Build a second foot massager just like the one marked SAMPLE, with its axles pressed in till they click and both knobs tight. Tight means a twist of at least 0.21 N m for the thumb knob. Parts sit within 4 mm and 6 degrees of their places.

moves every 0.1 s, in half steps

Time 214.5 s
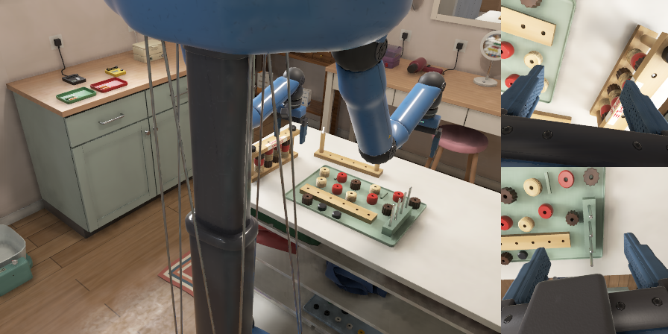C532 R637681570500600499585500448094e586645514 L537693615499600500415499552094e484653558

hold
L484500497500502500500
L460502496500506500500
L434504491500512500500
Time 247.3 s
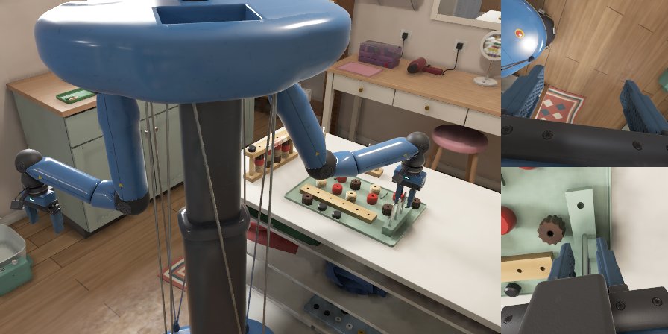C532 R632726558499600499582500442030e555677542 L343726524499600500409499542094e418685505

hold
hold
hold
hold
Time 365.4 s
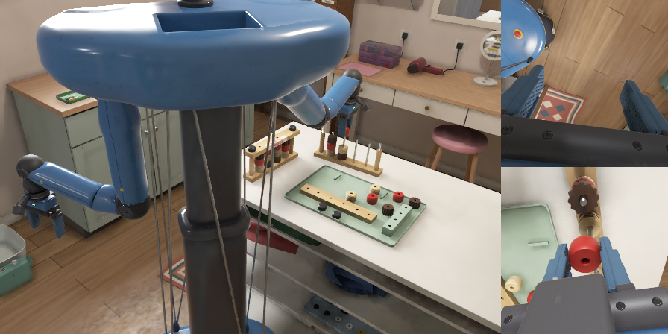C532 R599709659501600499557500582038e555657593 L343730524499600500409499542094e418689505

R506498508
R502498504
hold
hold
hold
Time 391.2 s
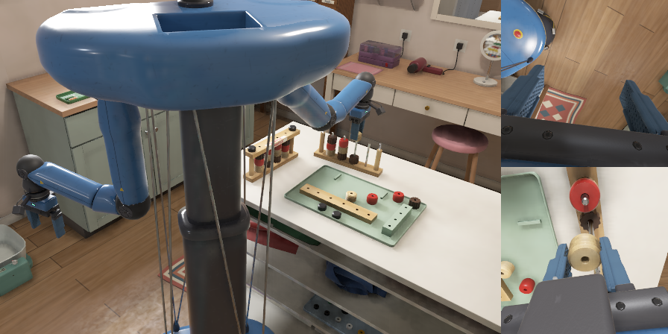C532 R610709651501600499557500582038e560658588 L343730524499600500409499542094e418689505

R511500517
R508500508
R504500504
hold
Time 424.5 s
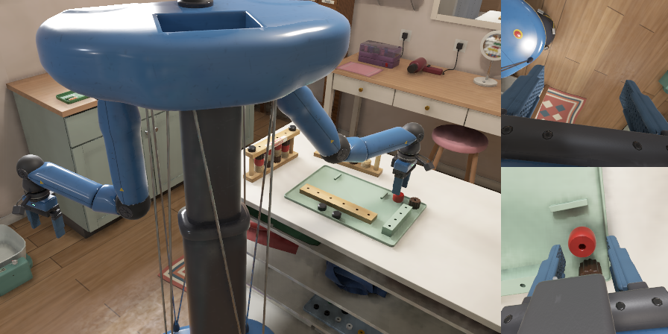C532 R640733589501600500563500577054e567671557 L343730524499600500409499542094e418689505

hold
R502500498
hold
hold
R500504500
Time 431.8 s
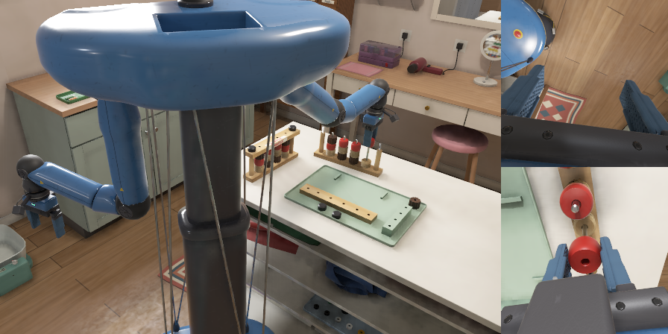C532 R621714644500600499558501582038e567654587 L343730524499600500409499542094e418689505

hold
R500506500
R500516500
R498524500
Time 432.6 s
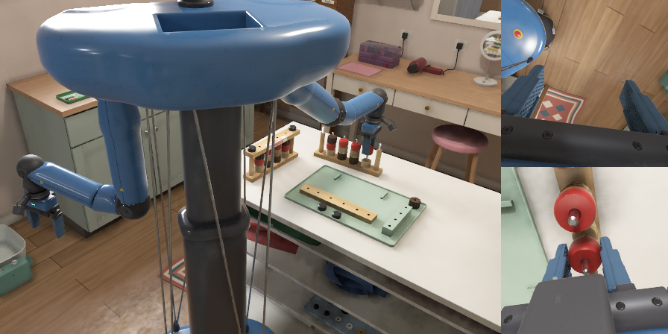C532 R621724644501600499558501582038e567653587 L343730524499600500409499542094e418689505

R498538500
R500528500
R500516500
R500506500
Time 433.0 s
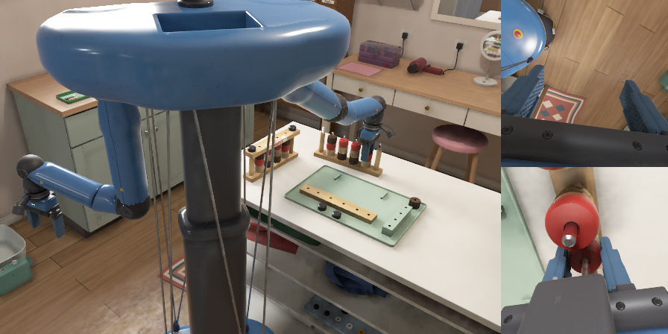C532 R621731644500600499558501582038e568650589 L343730524499600500409499542094e418689505

hold
hold
hold
R500502500500498500515
hold
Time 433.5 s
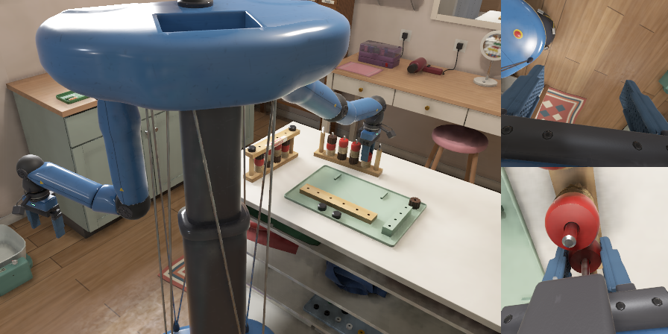C532 R621731644501600499557500582038e568650589 L343730524499600500409499542094e418689505

R500502500500500500500
hold
hold
hold
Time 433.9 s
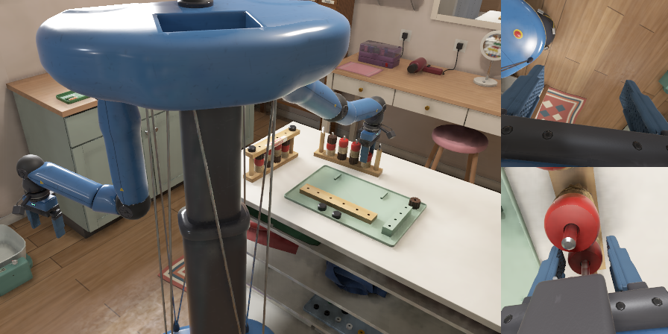C532 R621731645501600499557500582053e568650589 L343730524499600500409499542094e418689505

hold
hold
R500498500
R500498500
R498492500
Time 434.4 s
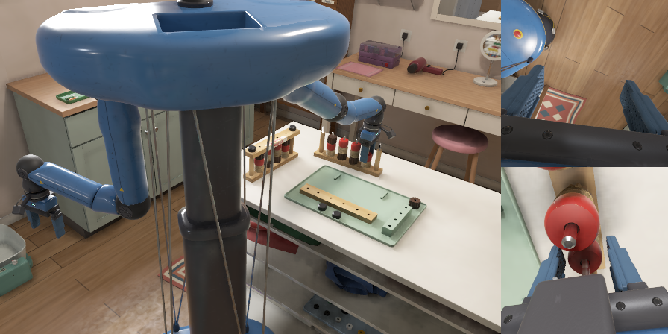C532 R621731644501600499557500582053e569650589 L343730524499600500409499542094e418689505

R498484500
R498470500
R498458500
R500446502
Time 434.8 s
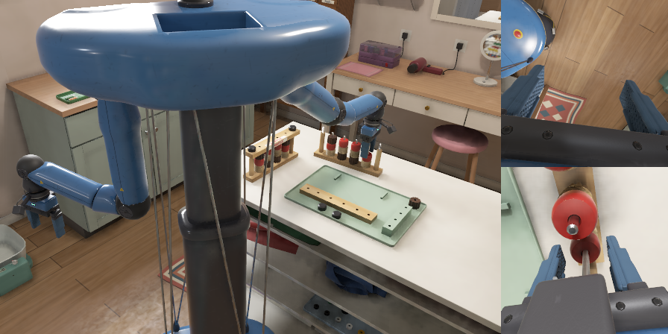C532 R621724645501600499557500582053e567653587 L343730524499600500409499542094e418689505

R498440502
R496446498
R496456492
R493470484
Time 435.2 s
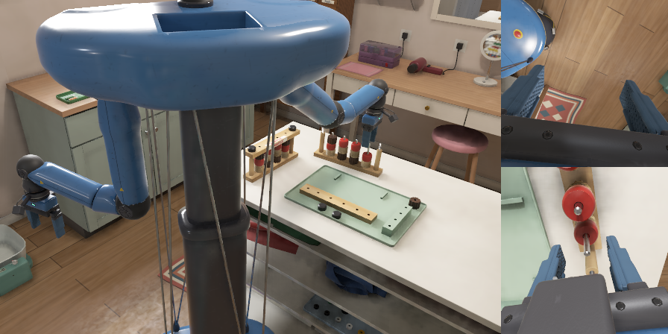C532 R621713644501600499557500582053e566655586 L343730524499600500409499542094e418689505

R485486475
R478500463500502500500
R476504451500504500500
R482506443500508500500
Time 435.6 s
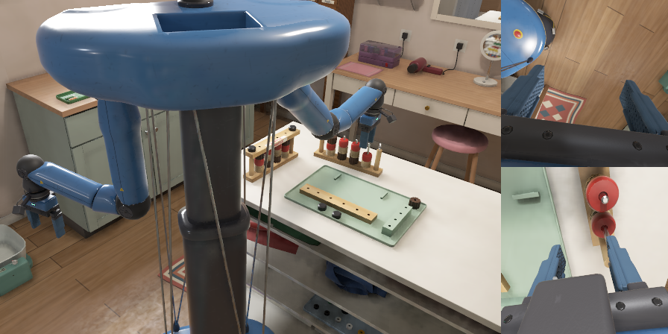C532 R616711636501600499558500581053e561664580 L343730524499600500409499542094e418689505

R494510444500514500500
R510518448500518502500
R524524455500524502500
R534528455498530500500
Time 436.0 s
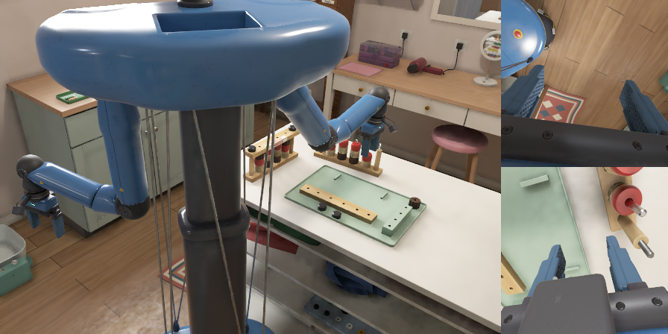C532 R618715625501600500569500572053e559669572 L343730524499600500409499542094e418689505

R538532452498532500500
R538530448500534500500
R541528444500534500500
R543524444500534500500
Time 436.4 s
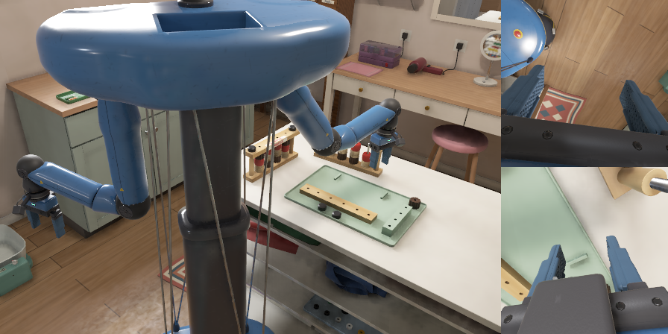C532 R626722613500600499585500552053e562670567 L343730524499600500409499542094e418689505

R544520446500536498500
R544520448500536498500
R544520448500534500500
R542518448500534500500
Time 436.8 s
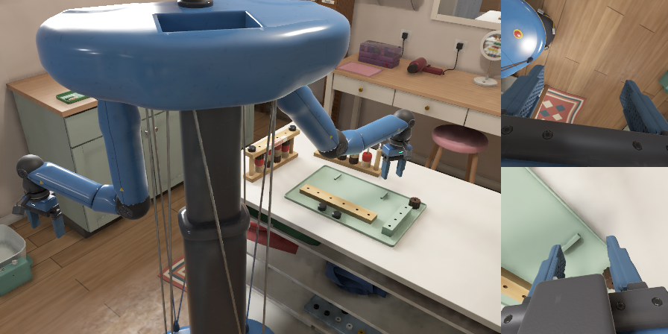C532 R636727601500600499596500527053e566669562 L343730524499600500409499542094e418689505

R540516446500534500500
R539514444500534500500
R539514444500534500500
R534516451498532498500
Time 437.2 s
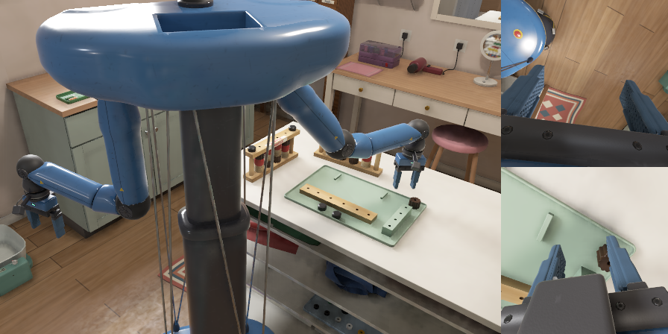C532 R644730589499600500600501501053e572667558 L343730524499600500409499542094e418689505

R532514461498528498500
R527508467500524500500
R521504473500518500500
R515504481500512500500
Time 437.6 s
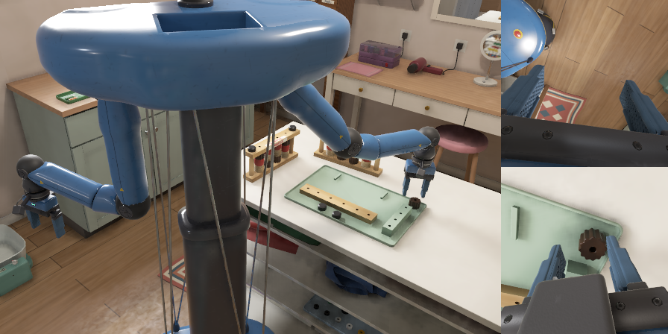C532 R650733581499600499598500482053e576664555 L343730524499600500409499542094e418689505

R509502488500508500500
R504502494
hold
hold
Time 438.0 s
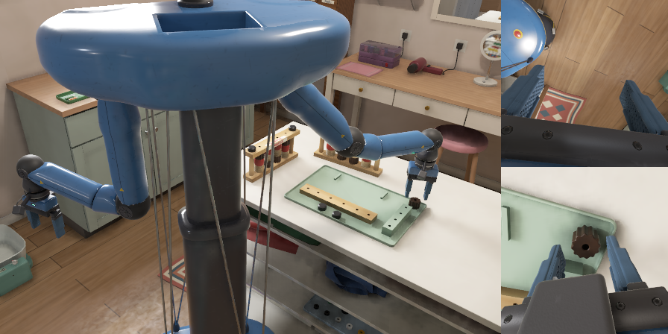C532 R652733580499600499598500479053e577663555 L343730524499600500409499542094e418689505

hold
R498504498
R498508498
R498516498
R500522500
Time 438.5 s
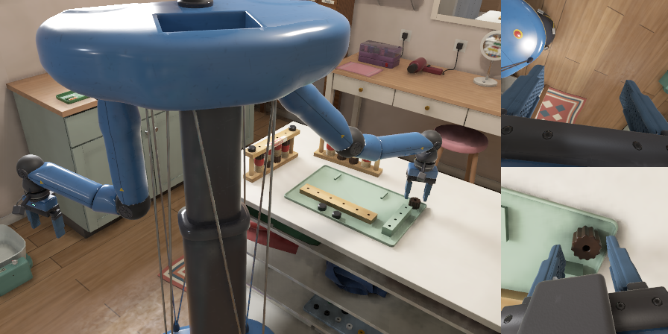C532 R651735579499600499598500479053e577664555 L343730524499600500409499542094e418689505

R500524498
R500522496
R502516498
R502508500
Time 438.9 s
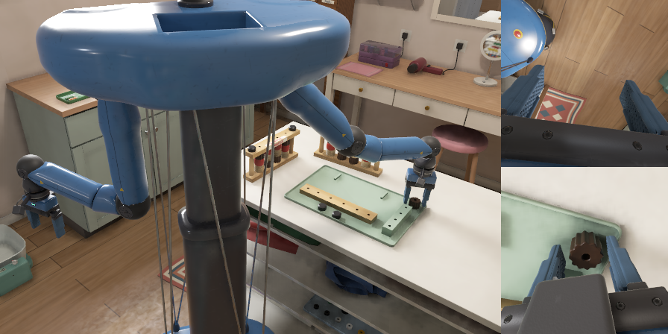C532 R651740579499600499598501479053e578662555 L343730524499600500409499542094e418689505

hold
R500502500
hold
hold
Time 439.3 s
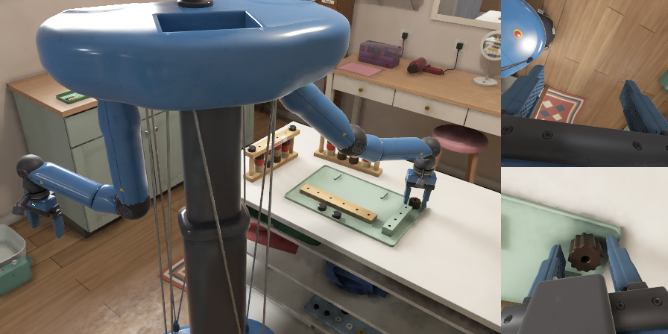C532 R652741579499600499598500479053e578662555 L343730524499600500409499542094e418689505

R500498500500500500460
R500498500500500500460
R500500500500500500460
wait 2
R500498500500500500460
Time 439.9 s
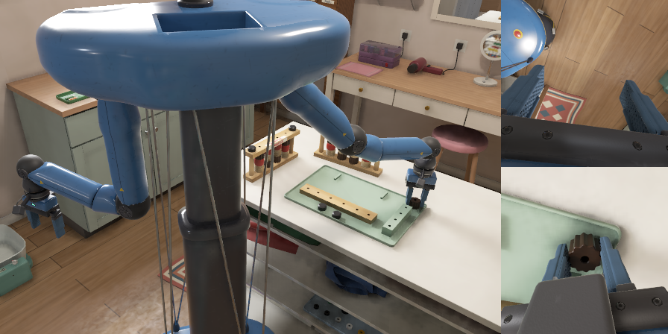C532 R652741579499600499598500479039e579662555 L343730524499600500409499542094e418689505

hold
hold
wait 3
R500492500
R500484500
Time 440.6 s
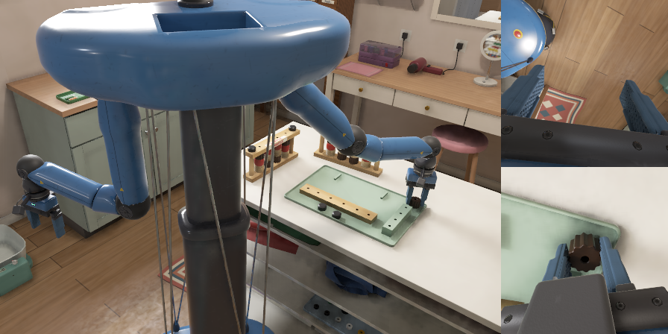C532 R652739579499600499598500479038e578662555 L343730524499600500409499542094e418689505

R500472500
R500462500
R498460500500498500500
R496466504500496500500
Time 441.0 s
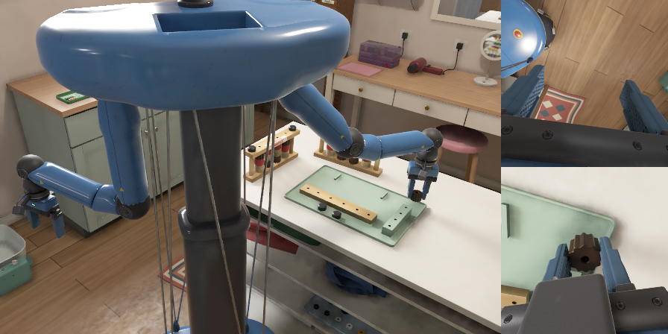C532 R651732579500600499598500480038e577664554 L343730524499600500409499542094e418689505

R489478512500492500500
R483488519500486500500
R477492527500480500500
R470494535500474500500
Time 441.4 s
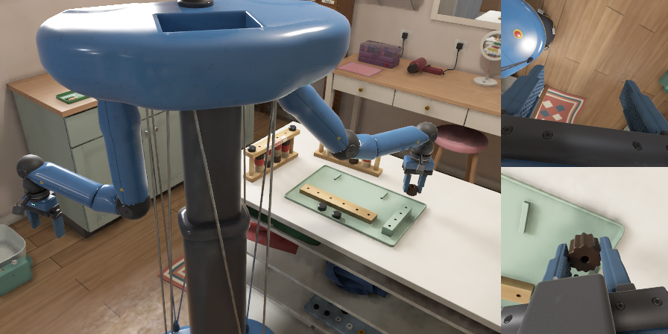C532 R647729584500600499600500492038e573666555 L343730524499600500409499542094e418689505

R466494543500470500500
R464492546500466500500
R460494548500464500500
R458492550500464502500
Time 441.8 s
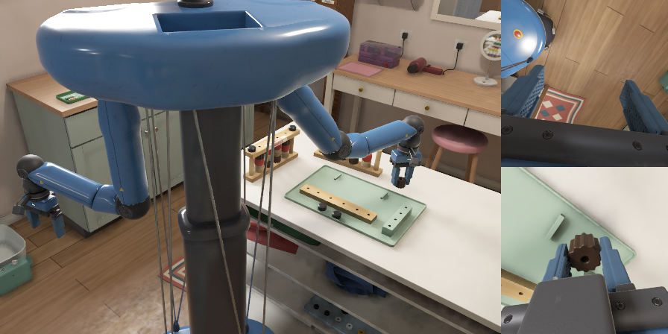C532 R639727594500600499598500519038e568669559 L343730524499600500409499542094e418689505

R458490550500464502500
R460486550500464500500
R462486550500466500500
R462484552500466500500
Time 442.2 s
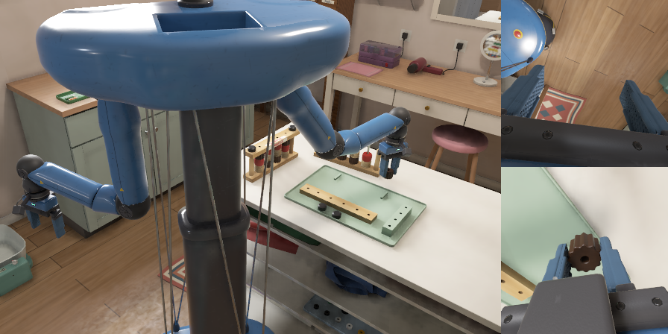C532 R631725606501600499590500544038e564671563 L343730524499600500409499542094e418689505

R462480552500466500500
R460472554500466500500
R458466554500468502500
R456462554502470502500
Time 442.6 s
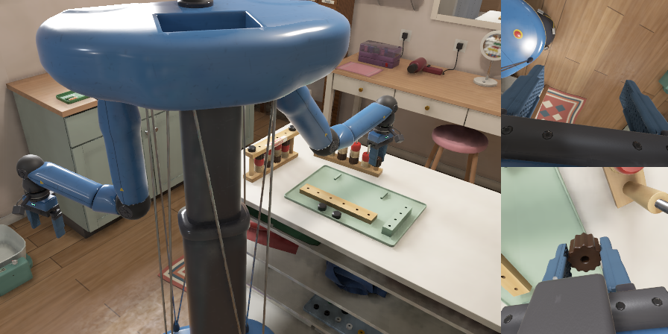C532 R622718618501600499575500566038e560671568 L343730524499600500409499542094e418689505

R460462550502472500500
R466462547500474500500
R472466541500478502500
R478472537500482500500
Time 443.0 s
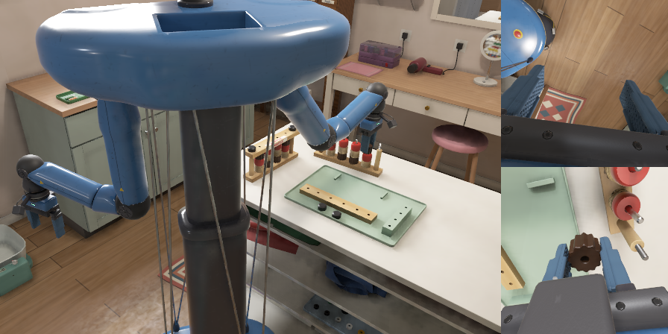C532 R614710628501600499562500579038e558669574 L343730524499600500409499542094e418689505

R489482534500488500500
R499490532500492500500
R511496531
R519500531
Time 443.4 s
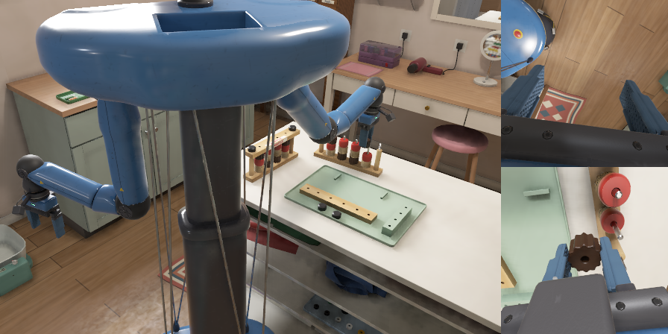C532 R615709635501600499558500582038e560665579 L343730524499600500409499542094e418689505

R525502533
R525502533
R523500529
R519500525
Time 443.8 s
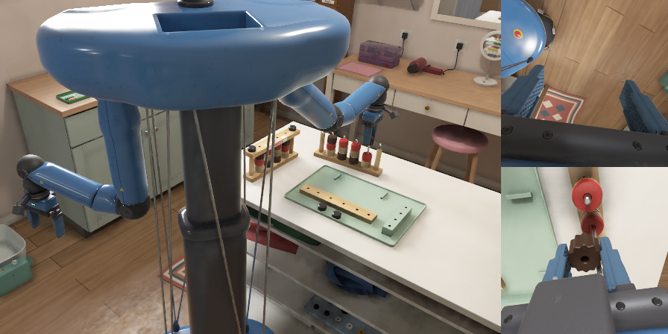C532 R620709642501600499558500582038e565657584 L343730524499600500409499542094e418689505

R511500517
R506500510
hold
R502498502
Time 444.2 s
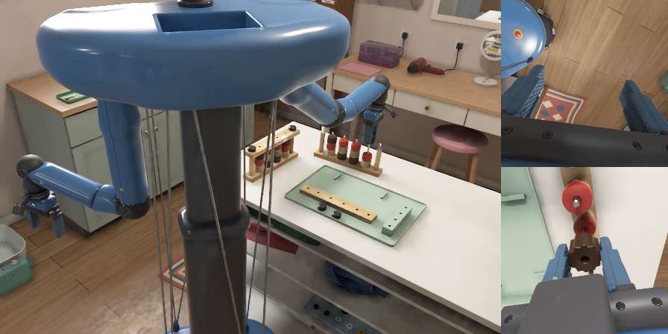C532 R622709644501600499558500582038e566654587 L343730524499600500409499542094e418689505

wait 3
R500500498
hold
R502502498
R502504500
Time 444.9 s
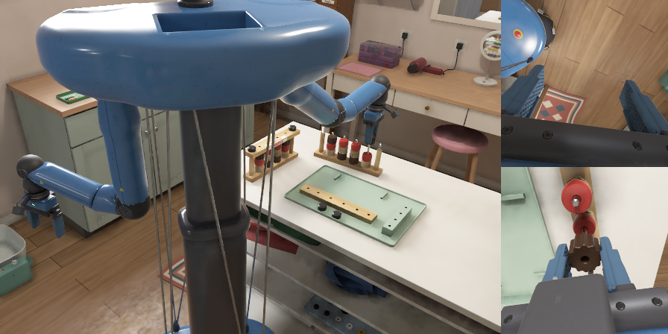C532 R622710644501600499558500582038e566654586 L343730524499600500409499542094e418689505

R500506500
R498508500
R498508500
R500508500
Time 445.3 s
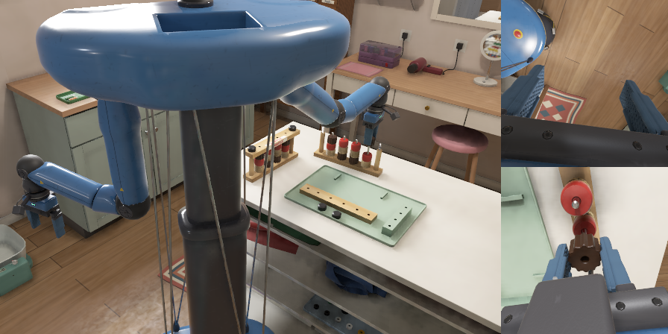C532 R622712644501600499558500582038e566654586 L343730524499600500409499542094e418689505

R500508500
R500506500
R500504500
hold
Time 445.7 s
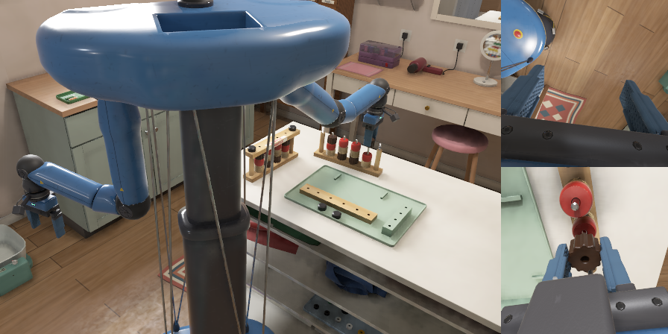C532 R622713644501600499558500582038e566654586 L343730524499600500409499542094e418689505

hold
hold
R500504500
R500510498
R500520500
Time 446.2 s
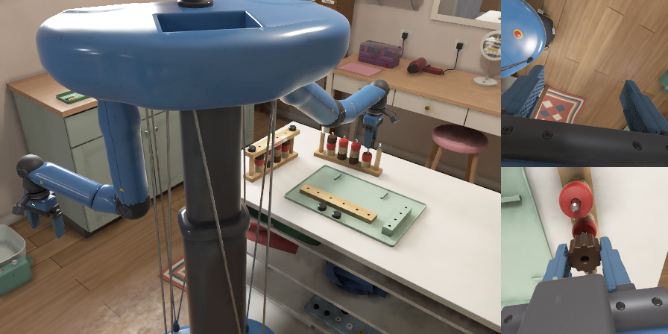C532 R622715644501600499558500582038e566654586 L343730524499600500409499542094e418689505

R500530500
R500530502
R502528502
R502520500
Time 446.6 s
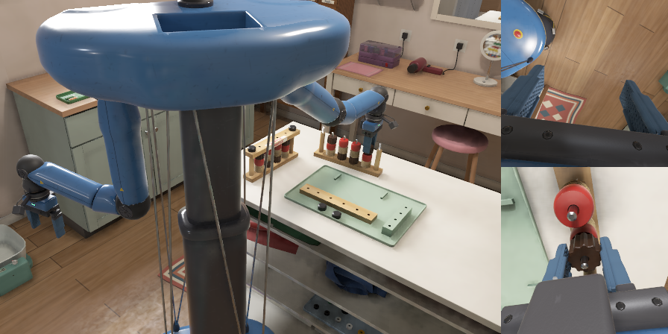C532 R622721644501600499558500582038e567653587 L343730524499600500409499542094e418689505

R500512500
hold
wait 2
R500500500500500500515
hold
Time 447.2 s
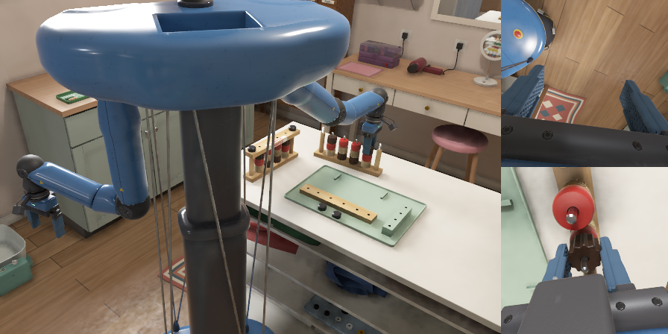C532 R622722644501600499558500582038e567653587 L343730524499600500409499542094e418689505

hold
hold
hold
hold
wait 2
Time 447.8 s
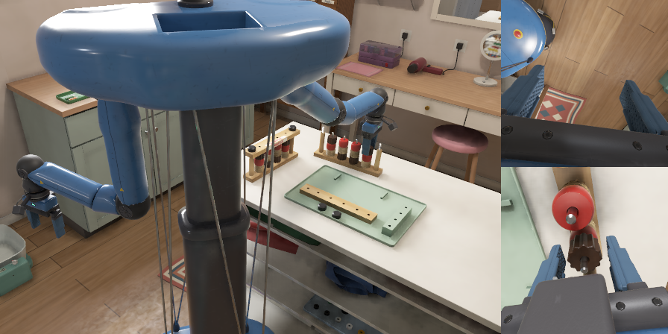C532 R622722644501600499558500582053e567653587 L343730524499600500409499542094e418689505

R500492500500500500508
R500482498
R500470498
R498460496
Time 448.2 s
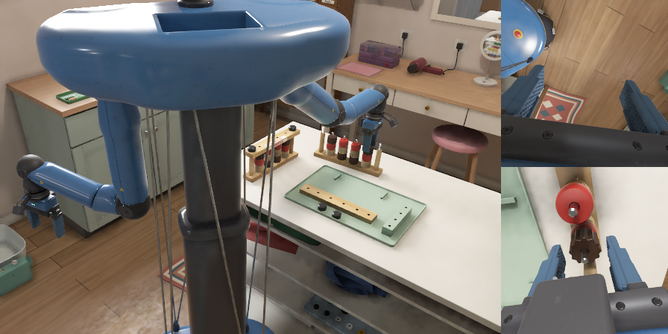C532 R622717644501600499558500582053e567654587 L343730524499600500409499542094e418689505

R498456496
R496462494
R489474481
R479488469
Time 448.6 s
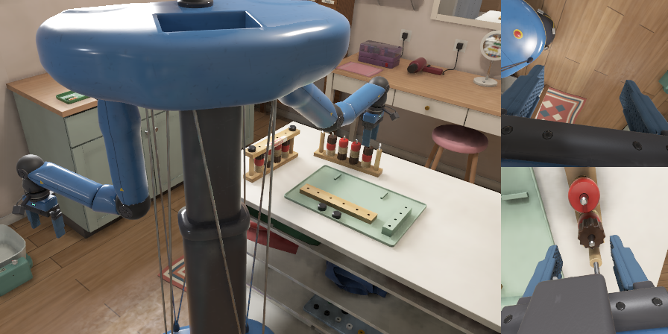C532 R620710641501600499558500582061e565657585 L343730524499600500409499542094e418689505

R472498457
R466506448
R465512442
R465516438
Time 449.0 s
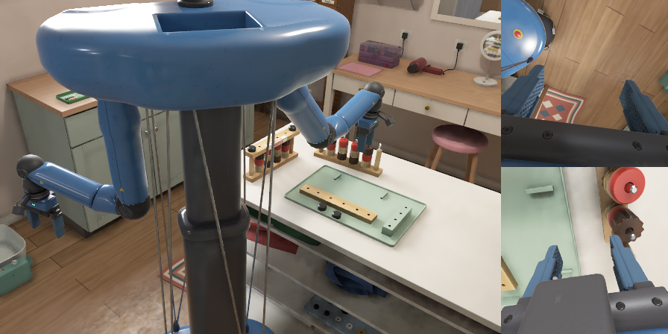C532 R613712630501600500558500582061e558668576 L343730524499600500409499542094e418689505

R465522440
R467528442500502502500
R469534443
R465536438498502500500
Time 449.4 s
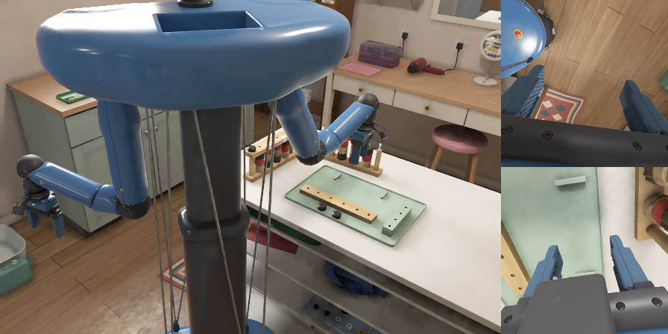C532 R605719616501600500559500581061e549677565 L343730524499600500409499542094e418689505

R461536434498502500500
R457534432500502500500
R455534434500504500500
R455534436
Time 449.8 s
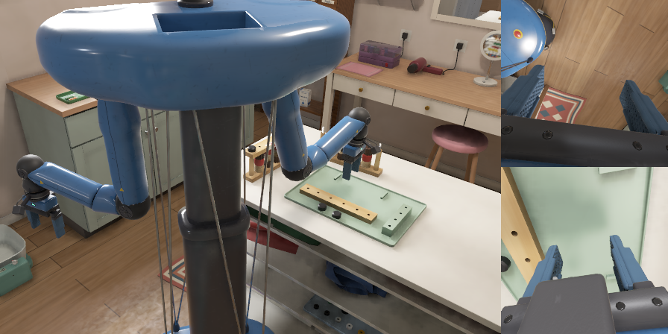C532 R595726602501600500560500580061e538685552 L343730524499600500409499542094e418689505

R457532434500502502500
R459530432500504502500
R465528434
R469524441498502500500
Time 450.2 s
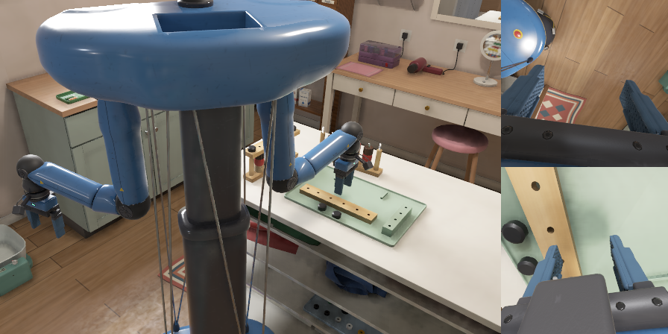C532 R587733587501600500562500578061e526688541 L343730524499600500409499542094e418689505

R474518453
R480514465500502500500
R487510477
R493506486
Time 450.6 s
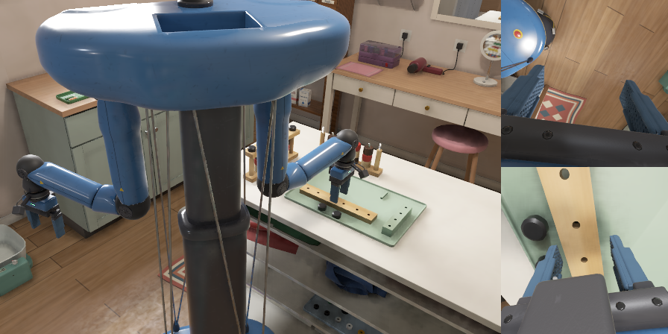C532 R583735580501600500563500578061e518689535 L343730524499600500409499542094e418689505

R496502492
hold
hold
hold
R500504500
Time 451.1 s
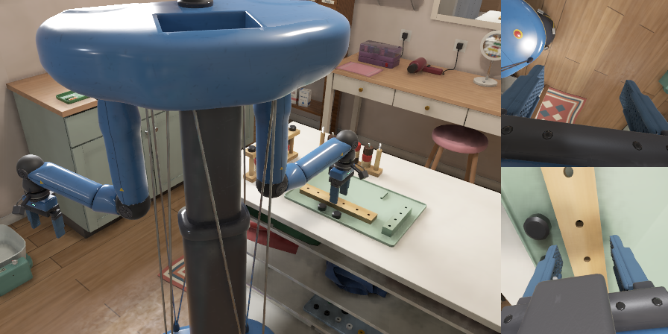C532 R582736580501600500563500578061e518689534 L343730524499600500409499542094e418689505

R500508500
R500514498
R500520498
R502520498
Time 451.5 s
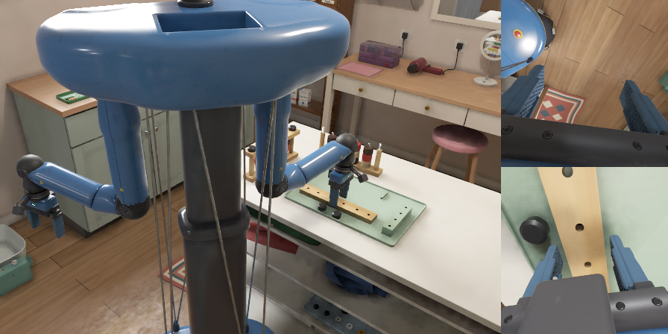C532 R582739579500600499563500578061e517689534 L343730524499600500409499542094e418689505

R500518498
R500514500
R500508500
hold
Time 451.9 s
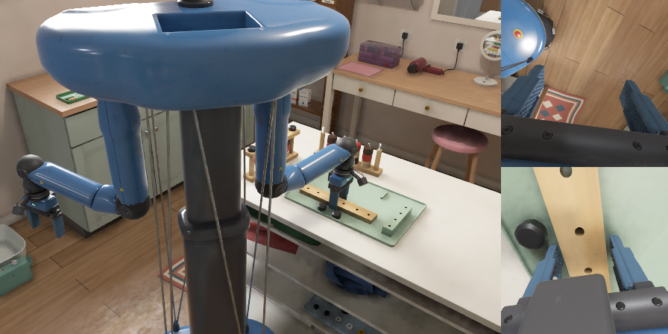C532 R582742579500600499563500578061e517689534 L343730524499600500409499542094e418689505

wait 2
R500500502500500500460
R500500502500500500460
R502500500500500500460
hold
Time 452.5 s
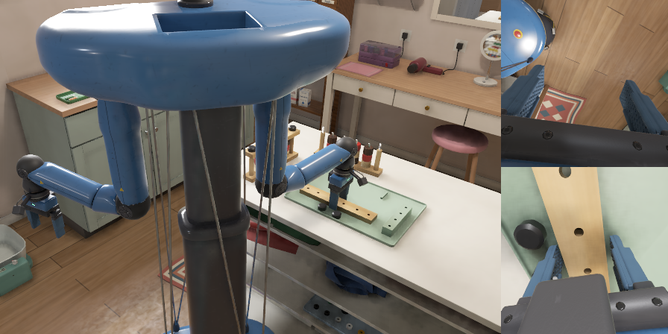C532 R583742579500600499563500578061e517689534 L343730524499600500409499542094e418689505

hold
hold
hold
hold
R500500500500500500460
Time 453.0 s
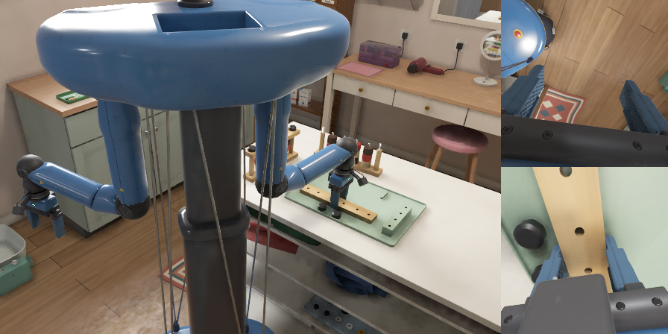C532 R583742579500600499563500578049e517689534 L343730524499600500409499542094e418689505

R500500500500500500490
R498500500500500500490
R498500500500500500490
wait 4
R502496500
R502490500
R500482500
